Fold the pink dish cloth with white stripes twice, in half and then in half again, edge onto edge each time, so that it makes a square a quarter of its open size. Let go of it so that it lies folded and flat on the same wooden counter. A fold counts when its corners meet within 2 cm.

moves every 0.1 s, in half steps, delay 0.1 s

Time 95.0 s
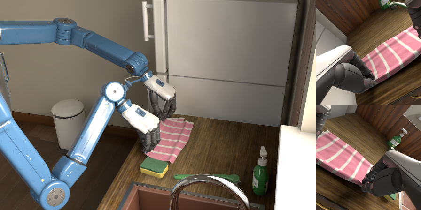C531 R480740571501600500596499471000t522557678i530574679m506571678r482570673l461573656e391745508 L498740624500600500405500530000t521444678i530429678m506429678r482430672l461427655e378661695

R537446486 L537446486500500496500
R543442486498500496500 L543440488500500496500e529474473
R547440485500500496500 L547440485499500494500e533472469
R547442485500500496500 L549442485499500494500
R549444483499502494500 L549444483499500494500
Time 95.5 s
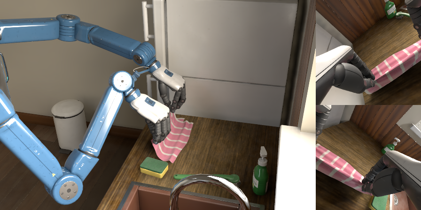C531 R492726567504600499596496471000t522557678i530574679m506571678r482570673l461573656e405739511 L510725620504600499405504530000t521444678i530429678m506429678r482430672l461427655e385654689

R551446483497500494500 L549446485499498494500
R553446483497500494500e554468499 L551446483499498494500
R553446483499500492500e552468497 L555448482499500492500
R554452480499500492500 L557452482497500492500
R556460480499500494500 L558458482499500492500
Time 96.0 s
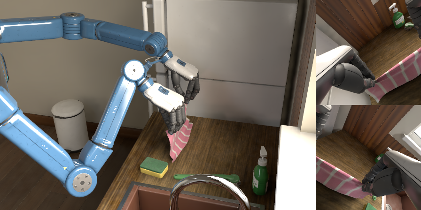C531 R506714562508600497595491471000t522557678i530574679m506571678r482570673l461573656e416732511 L524713615507600498405508530000t521444678i530429678m506429678r482430672l461427655e392650680

R560466482499500494500 L560464480499500492500
R562472480499500494500 L562472480499500492500
R558480480499500494500 L558482482499498492500t502484495
R551486483499500494500 L551486485
R535490488499500494500 L535490490
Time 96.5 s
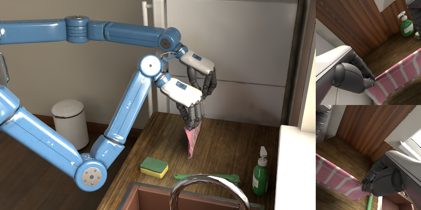C531 R523707557511599496595488471000t522557678i530574679m506571678r482570673l461573656e426725510 L541706610511599496405512530000t520443677i530431678m506429678r482430672l461427655e401648663

R518492494 L519492494499500494500
R506496499 L506496499
hold
hold
R496496500500500498500
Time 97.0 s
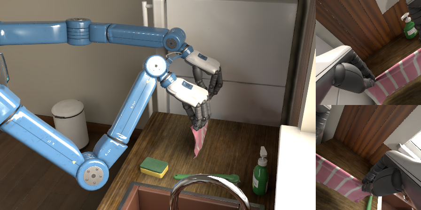C531 R528706556513599496595486471000t522557678i530574679m506571678r482570673l461573656e428723510 L546705609513599495405514530000t520443677i530431678m506429678r482430672l461427655e404648655

hold
hold
R496498500
L494496501
hold
